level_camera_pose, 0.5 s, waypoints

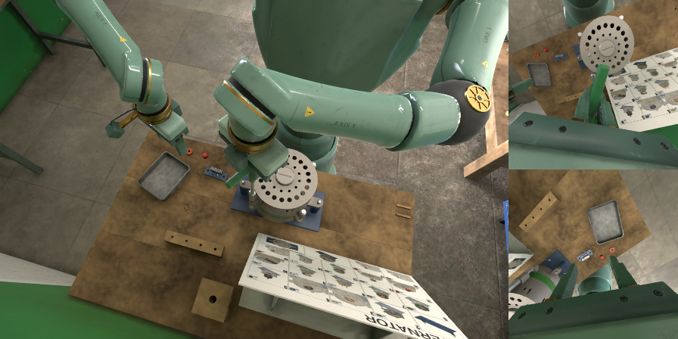R -191 591 337, 0 100 0, -76 0 65, 58. L -1 483 219, 0 100 1, 68 1 -73, 14. Base. Camera 1574, 0 91 41, 100 0 0
R452648334500600500424500565058 L500621305500600501568501427014 B500500500

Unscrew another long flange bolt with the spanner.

L499620305499600500596501528000
